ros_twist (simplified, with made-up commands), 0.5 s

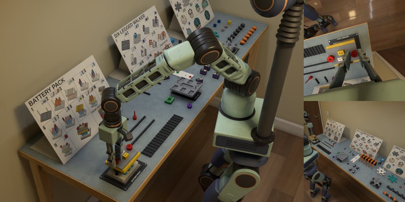R 440 338 116, 0 0 -100, 25 97 0, 28. Base. Camera 46 1272 1173, 21 -76 -61, -96 -27 1

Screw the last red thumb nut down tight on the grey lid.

twist: {linear: {x: 0.001, y: -0.001, z: -0.002}, angular: {x: 0.00, y: 0.00, z: 0.65}}
gripper: {position: 0.028}
cmd_vel: {linear: {x: 0.000, y: 0.000}, angular: {z: 0.000}}
